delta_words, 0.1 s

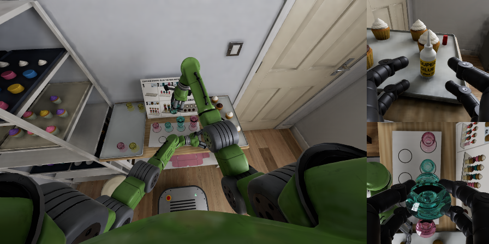R -47 548 466, -31 95 -3, -9 0 100, 27, tips 18 -22 146, 18 21 145, -18 22 146, -18 -20 146. L 176 763 366, 95 24 22, 23 0 -97, 51, tips 19 34 147, 18 -34 146, -18 -34 147, -18 34 146. Base. Camera 811, 0 84 55, 100 0 0

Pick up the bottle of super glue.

R up 1 close 15t499512496i500483494m500482494r500515494 L right 6 down 2 away 1 close 1t500500500i500500500m500500500r500500500 B500500500
